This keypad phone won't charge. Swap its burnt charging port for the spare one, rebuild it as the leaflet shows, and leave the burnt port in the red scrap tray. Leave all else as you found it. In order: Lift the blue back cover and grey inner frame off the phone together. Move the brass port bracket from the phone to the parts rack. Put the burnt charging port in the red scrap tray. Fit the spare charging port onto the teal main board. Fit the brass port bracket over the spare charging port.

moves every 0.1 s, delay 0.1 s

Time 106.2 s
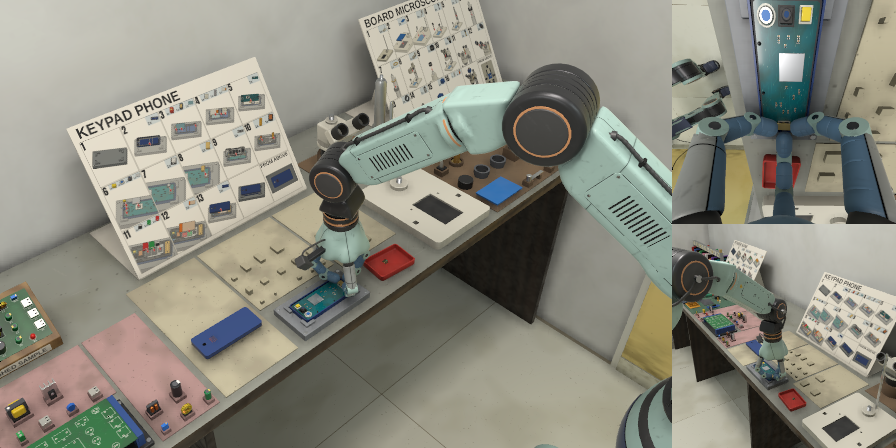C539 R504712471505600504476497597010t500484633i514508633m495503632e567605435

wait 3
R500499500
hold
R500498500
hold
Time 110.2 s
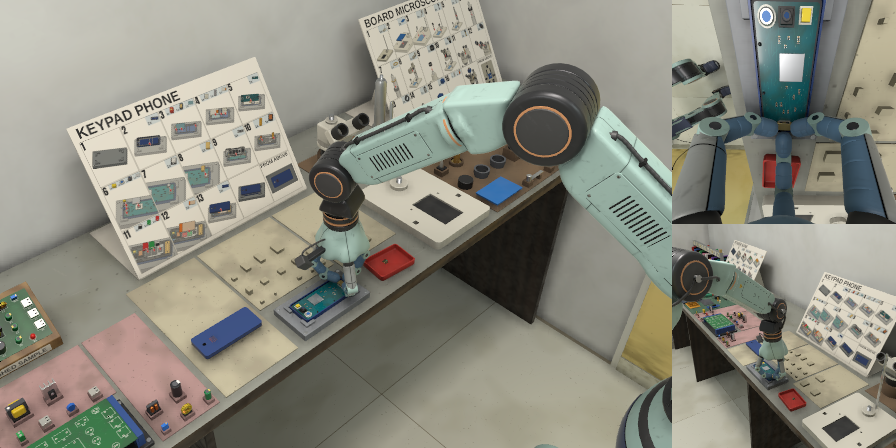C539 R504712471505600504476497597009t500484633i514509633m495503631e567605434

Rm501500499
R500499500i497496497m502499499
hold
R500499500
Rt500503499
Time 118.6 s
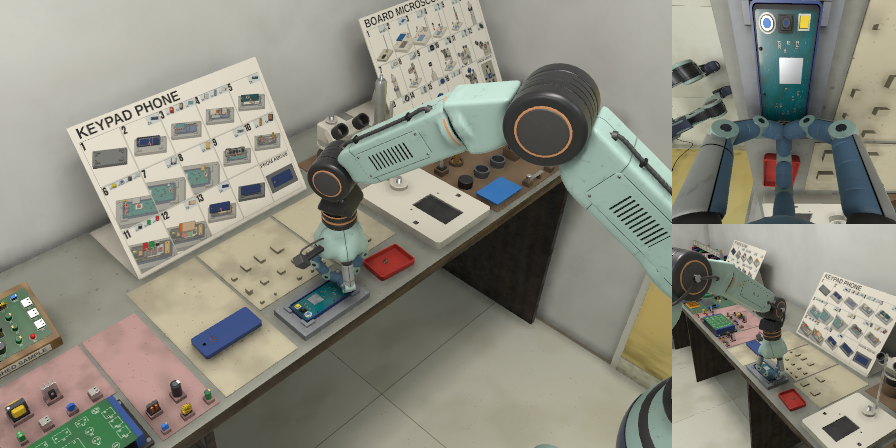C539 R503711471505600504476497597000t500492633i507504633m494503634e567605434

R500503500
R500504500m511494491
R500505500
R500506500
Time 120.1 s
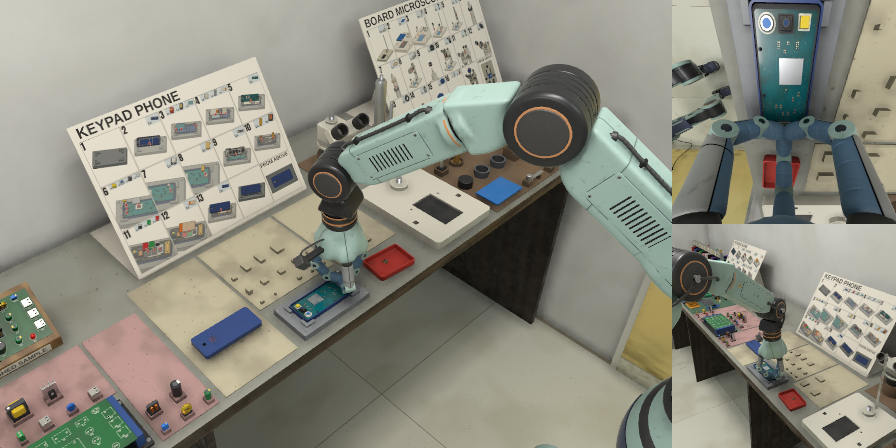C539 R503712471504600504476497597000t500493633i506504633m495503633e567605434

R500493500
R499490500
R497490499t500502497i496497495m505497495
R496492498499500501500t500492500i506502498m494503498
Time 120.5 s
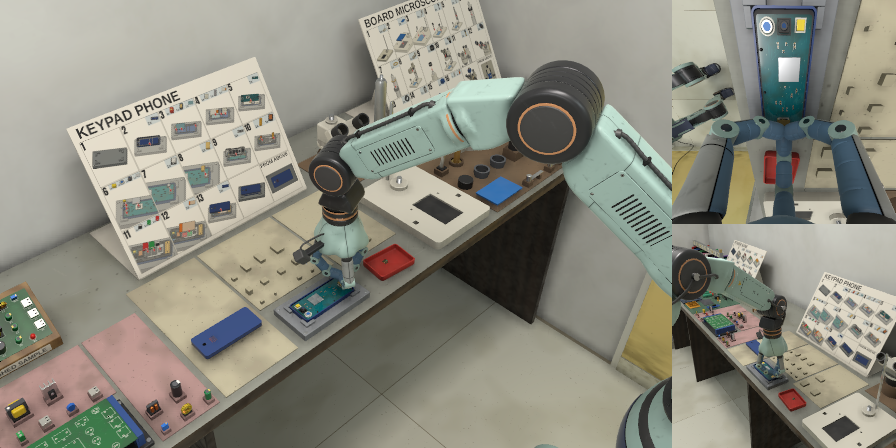C539 R503709471503600503477497597000t500493633i506504633m495503633e568604434

R497494498t500485500i513507499m487508499
R498496499t500486502i513507501m487508500
Rt500491500m490506501
hold
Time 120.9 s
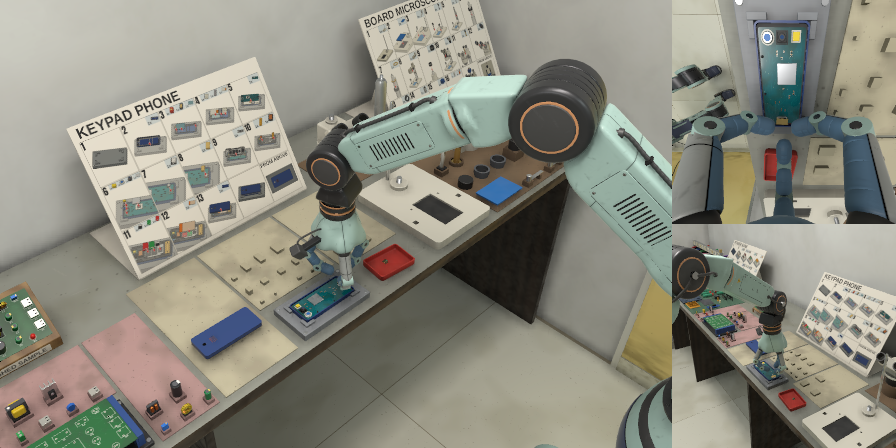C539 R501706470502600503477498597024t500479633i517510632m484510632e568603434

hold
hold
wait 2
R499499499t500498500i502502500m498501500
R497497498t500496500i504503500m496502500
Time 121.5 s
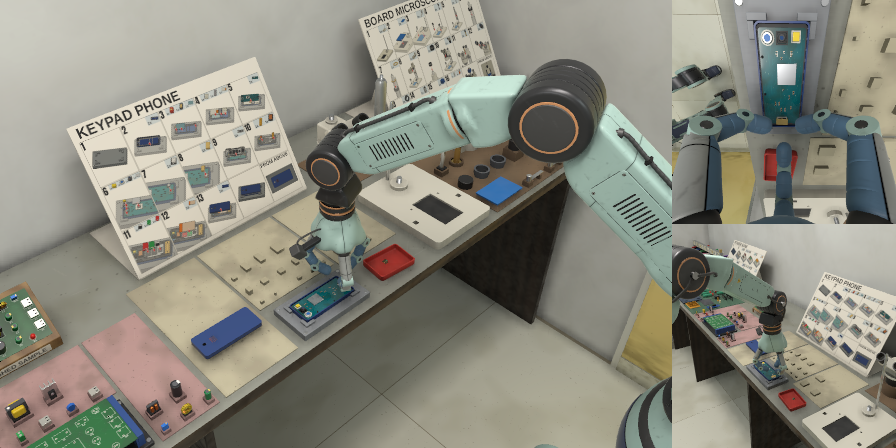C539 R501706470502600502477498597029t500477632i520511633m481511633e568603434

R495494497m496502500
R493491496t500495500i504502500m495503500
R489490495m497502500
R485491493t500496500i504502500m496502500
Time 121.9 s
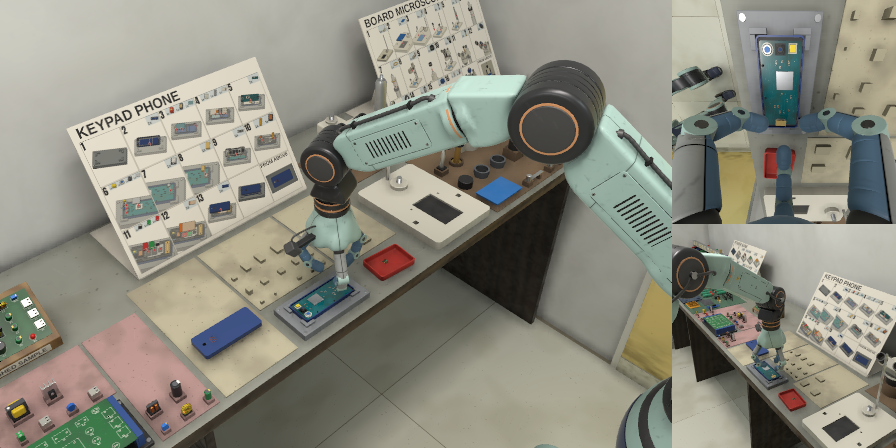C539 R499703469502600503477498597040t500472632i524514633m476514633e568603433

R480493490499500501500
R476494487t500496502i504503502m496502502
R471495485i503502502
R467496482t500497503i504502504m496503504
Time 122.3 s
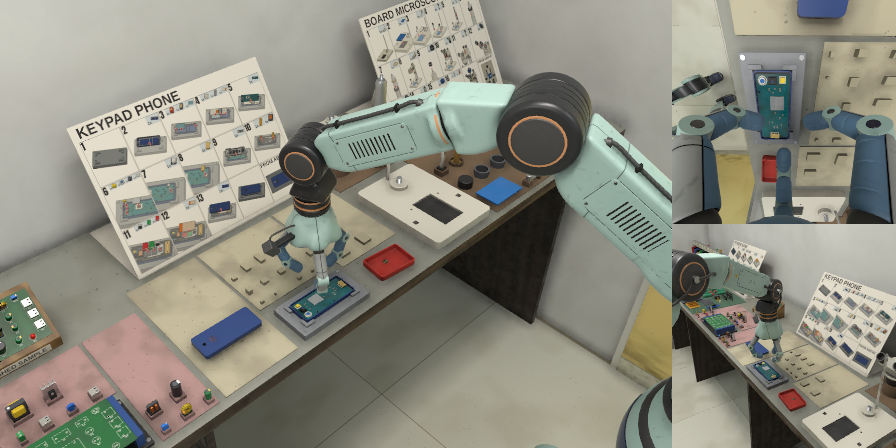C539 R489700464502600502477499597048t500468633i528516634m472516634e564606431

R467498482499501501500t500497503
R467498483t500498503i504502505m496502505
R470500484t500496505
R473503485i503502505m497502505
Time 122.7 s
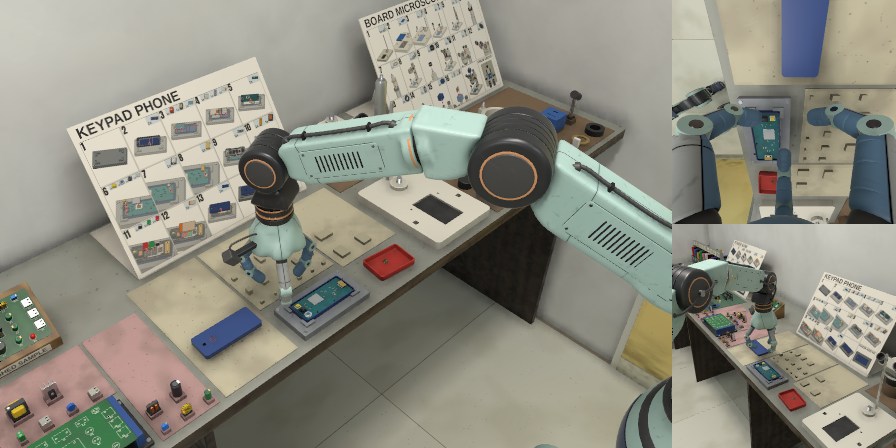C539 R475699456501600501478499598057t500465637i532518638m468519638e556617429

R476505487t500496505
R479506490499500501500t500496503i503502504m497502504
R483506492t500497504i502502504m497501504
R487505494t500497503i503502504m497502504
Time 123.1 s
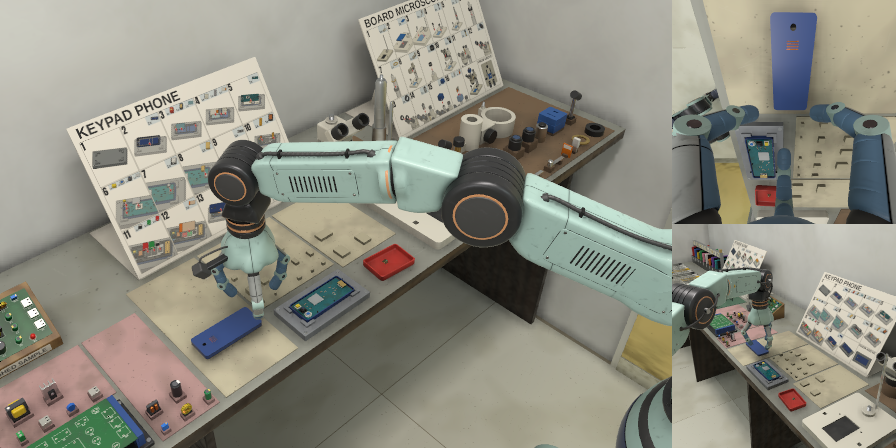C539 R465701451501600500478500598066t500460643i536521643m464521643e548631427

R491504495t500496504i503501503m498501503
R494503497t500497502
hold
hold
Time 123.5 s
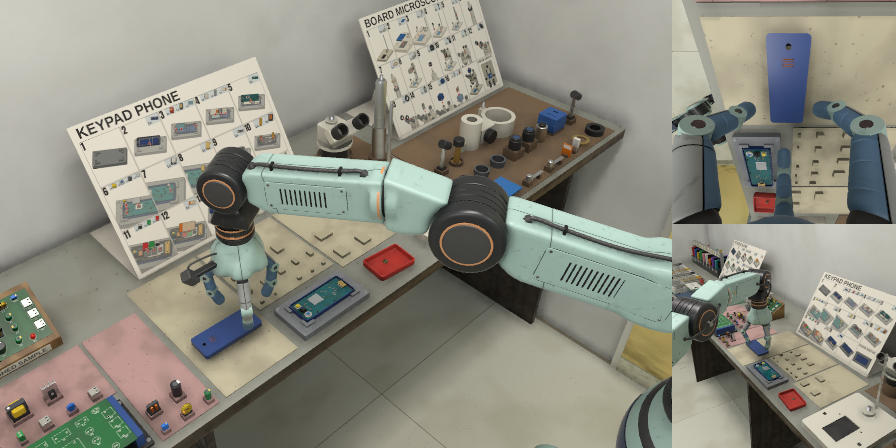C539 R461702449500600500478500598074t500455647i539522647m461522647e545641426

hold
Rt500498500i501501500m498501500
Rt500489503i509506502m490506502
Rt500476503i520512502m479512502
Rt500471501i526515500m476514501
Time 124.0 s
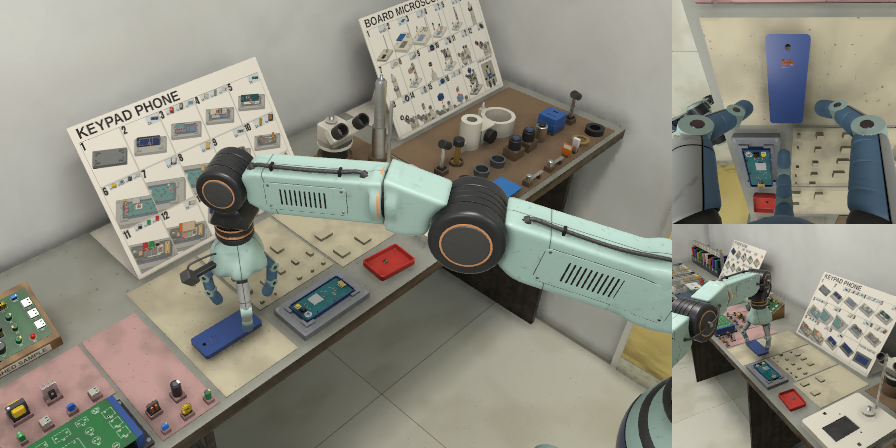C539 R461702449500600500478500598086t500449648i544525648m456525648e545642426

Rt500475498i523513498m477513498
Rt500485497
hold
Rt500497499
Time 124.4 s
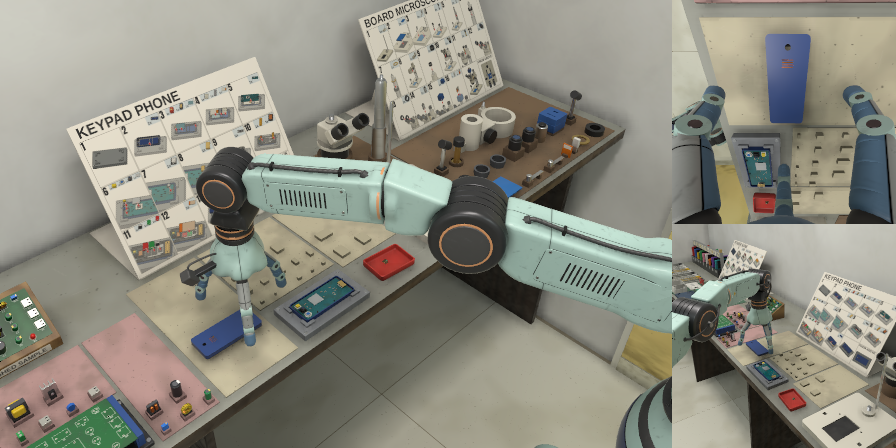C539 R461702449500600500478500598142t500420647i570540647m431540647e545642426

hold
Rt500512500i490495500m510495500
R499501499
R498503499t500511499i491495499m509495499
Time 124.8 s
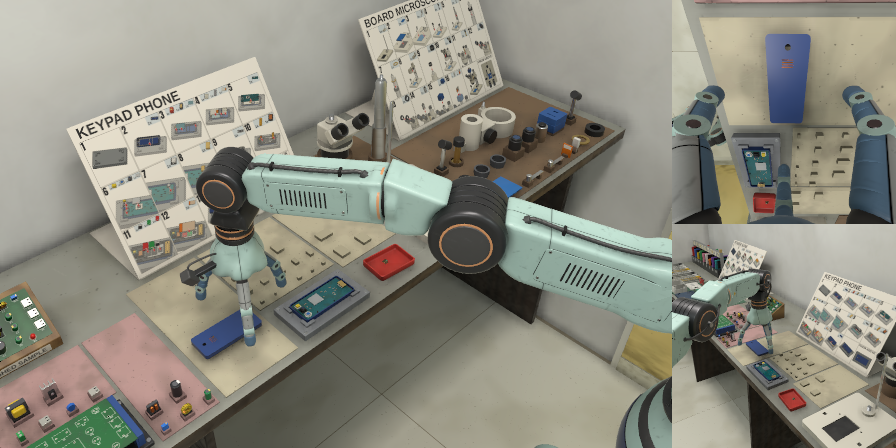C539 R461702449500600500478500598135t500424648i565538648m435538648e545642426

R498504499t500507499i492495499m508495499
R497505499t500506499i491495499m509495499
R497506499t500505500i490494500m510494500
R497508499t500506500i490494500m510494500
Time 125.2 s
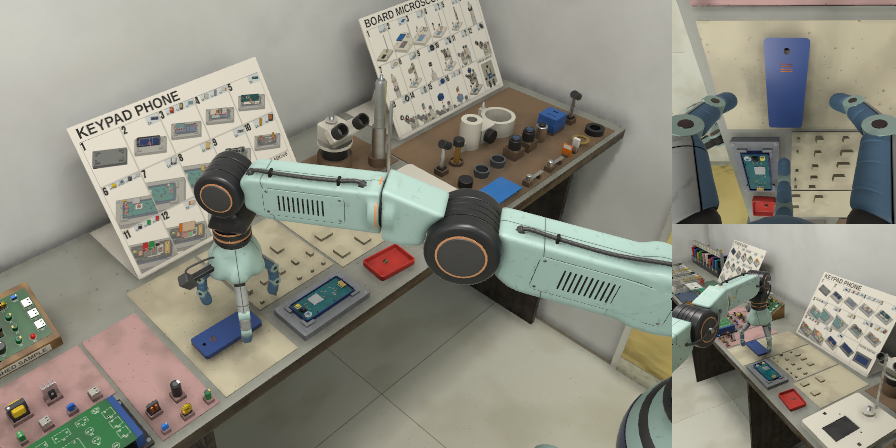C539 R460704449500600500478500598110t500435646i554531647m446531646e543647426

R498509499t500507500i489494500m511494500e500505499
R498509499t500508500i490494500m510494500e500503499
R498509499t500508500i496497500m504497500e500510499
R499510499t500508500i496497500m504497500e500512500
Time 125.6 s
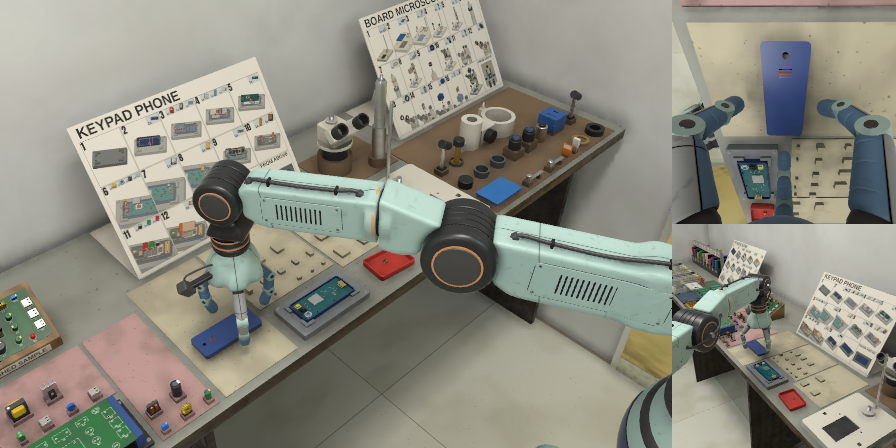C539 R459708448500600500478500598087t500443646i542525647m458525647e543651425

R500508500t500508500e501503500
R500505500t500499500i499500500m501500500e501497500
R499505501t500502500i493496499m507496499
R499507500t500505500i499500500m501500500
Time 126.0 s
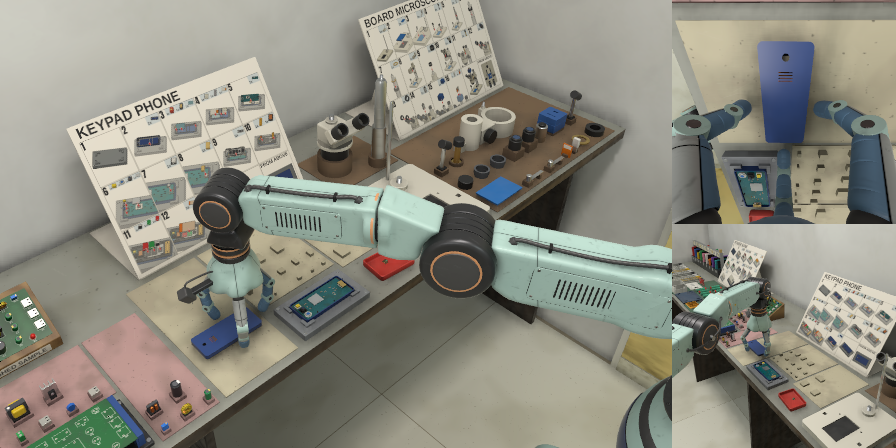C539 R459711448500600500478500598079t500449647i540523647m460523647e542653425

R500504500t500505500i497498500m503498500e501497500
Rt500504500i502501500m498501500
hold
Rm498501500
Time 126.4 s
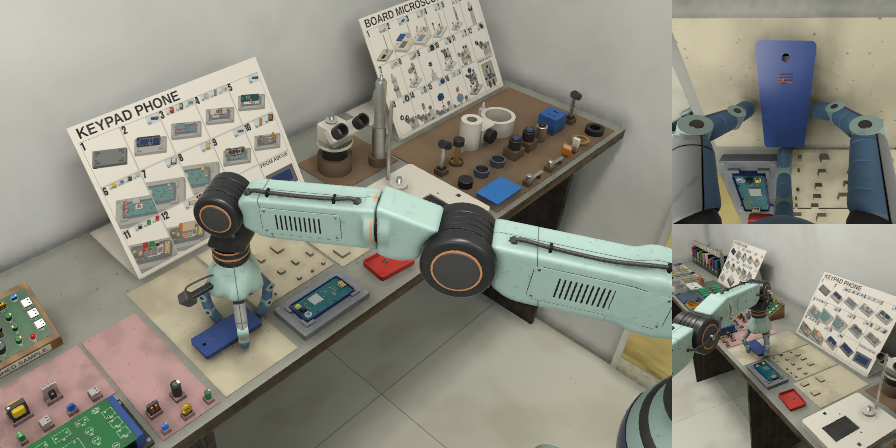C539 R459713448500600500478500598073t500455647i538522646m462522646e543653425

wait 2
Rt500505500i496498500m504498500
hold
Rt500505500i496498500
Rt500505500i496498500m504498500
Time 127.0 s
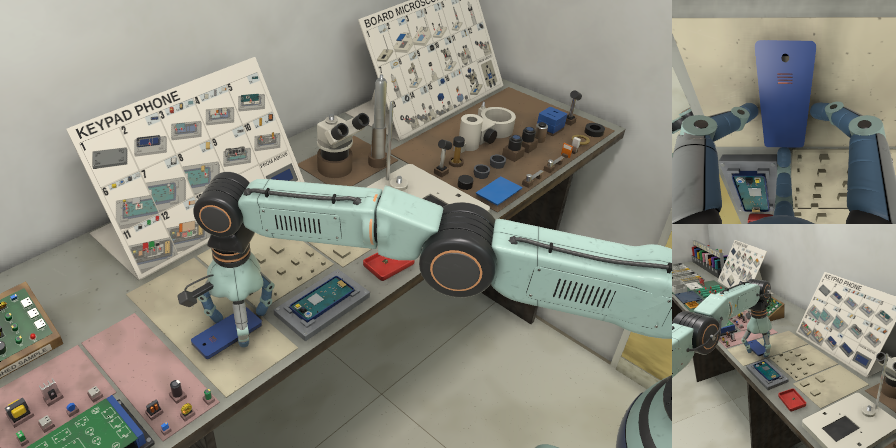C539 R459713448500600500478500598067t500459647i536521646m464521646e543653425

Rt500505500i496498500m504498500
Rt500505500i496498500m504498500
Rt500505500i496498500m504498500
Rt500501500i501500500m504498500
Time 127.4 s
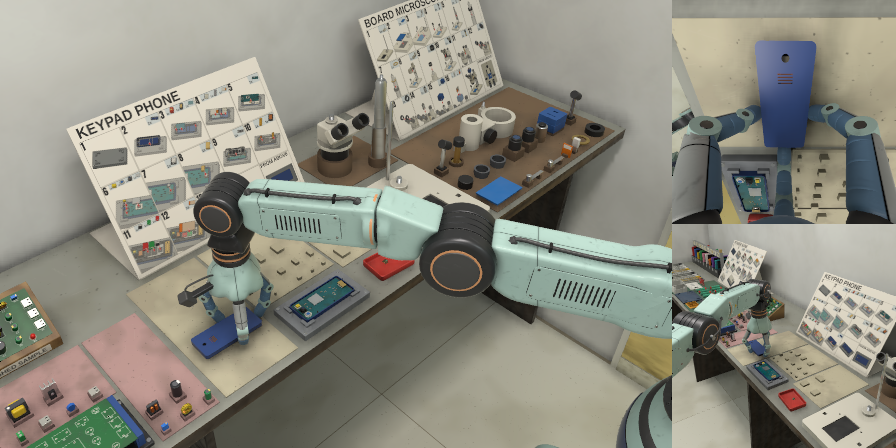C539 R459713448500600500478500598058t500464647i532519646m468519646e543653425

Rt500499500i501500500m504498500
Rt500504499i496497499m503498499
Rt500508498i491494498m506496498
Rt500510497i489493497m509495497
hold
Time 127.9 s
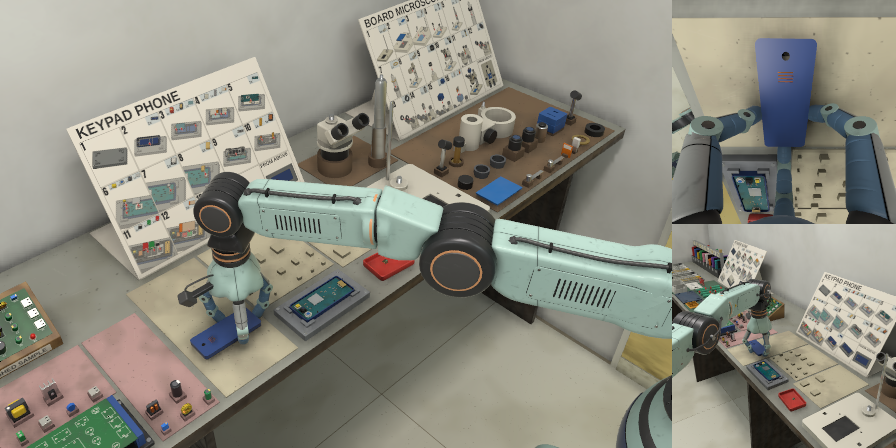C539 R459713448500600500478500598054t500466647i532519646m471517646e543653425

Rt500508498
hold
R500499500
R500497500
R500494500
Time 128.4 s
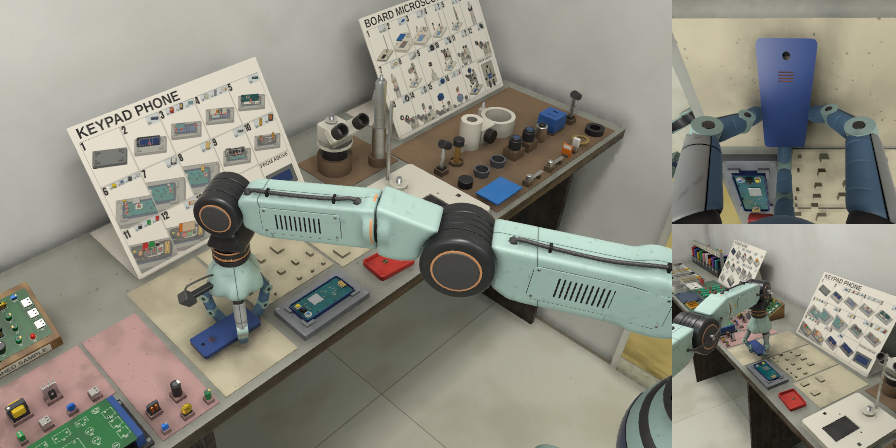C539 R459712448500600500478500598053t500466646i531519646m472517646e543653425

R501492500
R501492500
R501493501
R500495501
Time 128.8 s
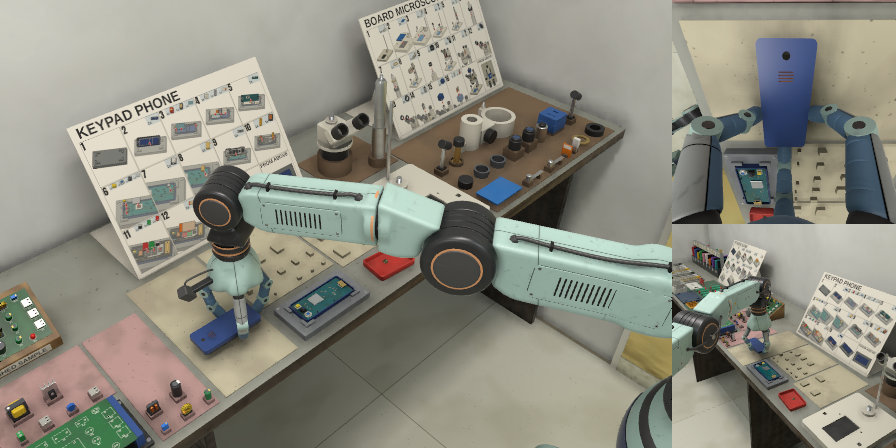C539 R459709448500600500478500598053t500466646i531519646m472517646e543652425

R500498500e502493500
Re502492500
R500499500
hold
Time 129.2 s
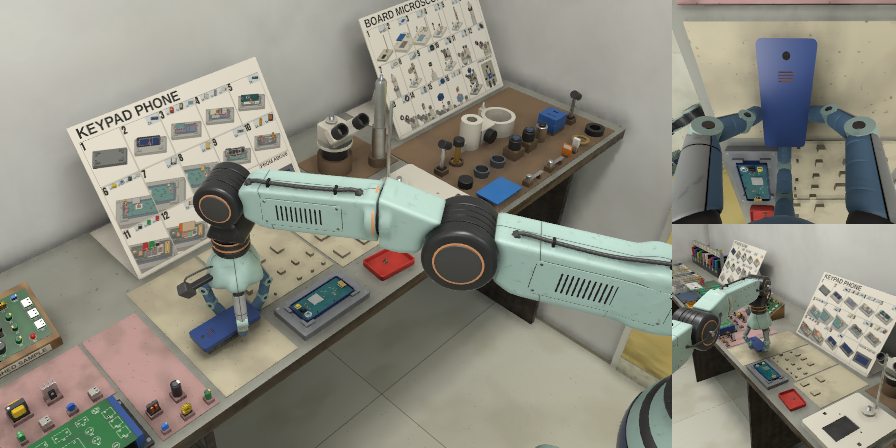C539 R459708448500600500478500598053t500466646i531519646m472517646e543649425

hold
R501499500
R501497500
R503494501
